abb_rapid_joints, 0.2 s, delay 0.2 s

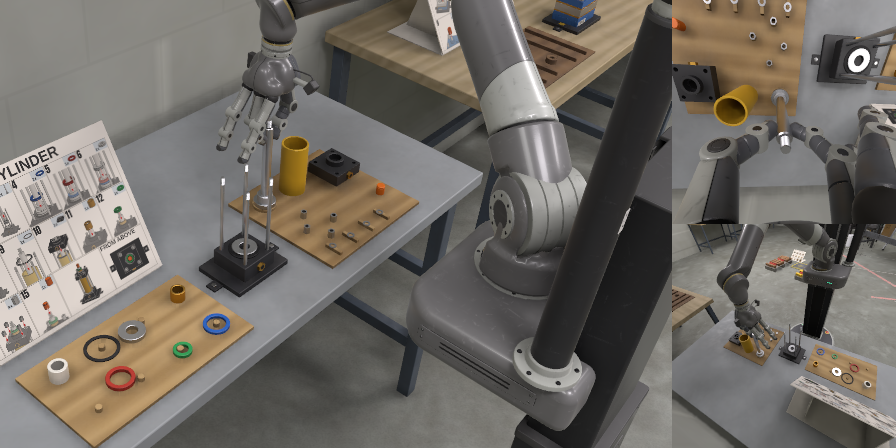R joints 35 50 34 80 -45 70 -106, 690 -137 186, 0 6 -100, 0 100 6, 13, tips 0 -20 175, 30 104 173, 0 16 177, -30 100 174. Torso joints 830. Base. Camera -253 967 1101, 44 -65 -62, -78 -62 10
MoveAbsJ [35.1,50.0,34.2,79.6,-45.3,69.7,-106.4], vmax, fine, tool0;
g_MoveTo 12.8;
Set_thumb [0.0,-19.7,175.1];
Set_index [30.3,103.5,173.0];
Set_middle [0.0,16.4,177.2];
Set_ring [-30.3,99.5,174.2];
Set_torso [830.3];
Set_base [0.0,0.0,0.0];

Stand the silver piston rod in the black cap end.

MoveAbsJ [35.3,47.8,34.7,79.2,-44.9,72.4,-107.9], vmax, fine, tool0;
g_MoveTo 0.0;
Set_thumb [0.0,9.9,160.0];
Set_index [30.3,100.0,173.9];
Set_middle [0.0,-26.0,151.0];
Set_ring [-30.3,94.5,176.2];
